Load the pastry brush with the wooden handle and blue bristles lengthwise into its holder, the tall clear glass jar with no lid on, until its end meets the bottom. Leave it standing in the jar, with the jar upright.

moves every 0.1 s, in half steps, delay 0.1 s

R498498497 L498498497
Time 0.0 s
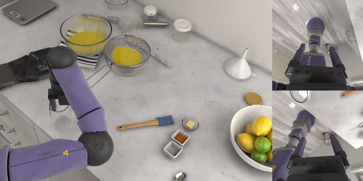C548 R462677387500600500600500508068e484653341 L383673382500600500600500508068e333650376

R506502501502506499500
R517510510505516496496
R536520521508530494500 L498500497
R554532529511544492495
R564542535513552490500
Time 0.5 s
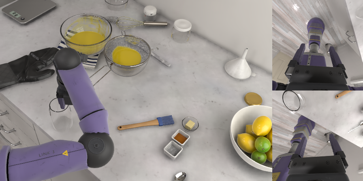C548 R470682392504600505599496486059e485653339 L383673382500600500600500508068e333650376

R565546536514554489493
R561550537514554489500
R557552535514554489496
R551552531514554489500
R548554527514554489500
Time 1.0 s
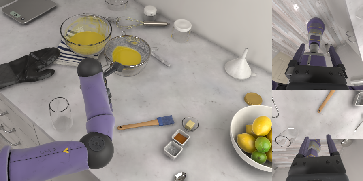C548 R485695402516598510581493442048e484656341 L383673382500600500600500508068e333650376

R545558526516554488500
R544560525515554486500
R540562523514554489500
R533562520514552489503
R524550515511540492500
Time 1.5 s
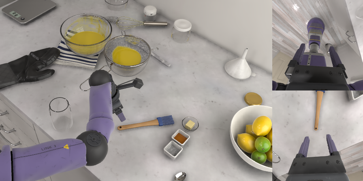C548 R499714410533594510537497407048e479667349 L383673382500600500600500508068e333650376

R515530506508526494500
R506514501505516496495
R502506499
R499502498502502499500
hold
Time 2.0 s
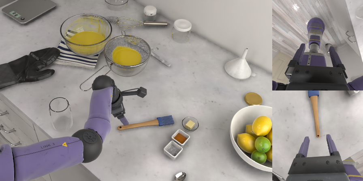C548 R502719412536593508523500403046e477669352 L383673382500600500600500508068e333650376

hold
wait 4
R495496494
R494494492
hold
hold
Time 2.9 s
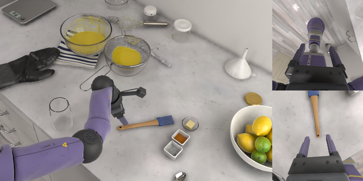C548 R501719412536593509523500403046e477669351 L383673382500600500600500508068e333650376

R500514497500500500497
R503530498500502500489
R506540498
R507546500502502499489
R506546498
